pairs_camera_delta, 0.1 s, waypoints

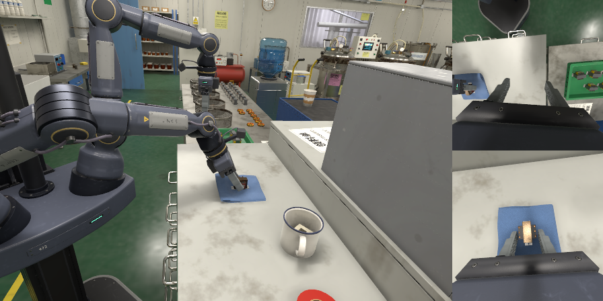R 35 98 792, 48 75 46, 16 44 -88, 43. L -76 -158 950, -6 90 44, 0 -44 90, 74. Camera 456, 6 -90 -43

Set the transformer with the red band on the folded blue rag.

R: position x=+1 y=+0 z=-1 rotation rx=+0.0 ry=+0.0 rz=+0.1 grip=+17 | L: position x=+0 y=+0 z=+0
